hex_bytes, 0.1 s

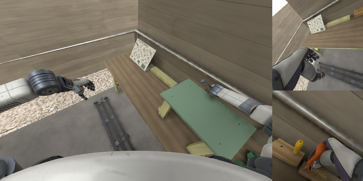R 614 636 479, 6 98 21, 79 -18 59, 38, tips 10 12 127, 20 65 127, -2 65 132, -10 41 57, -22 41 52. L -273 428 314, 0 100 0, -27 0 -96, 54, tips 15 -13 125, 21 -81 126, 4 -82 125, -13 -81 122, -27 -84 109. Base. Head 0 52. Camera 844, 0 79 62, 100 0 0

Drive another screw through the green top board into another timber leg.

80680B7E2800800800C3F800800800800800800800800800800800800800800800800800800800800800710800800800800800800800800800800800800800800800800800800800800
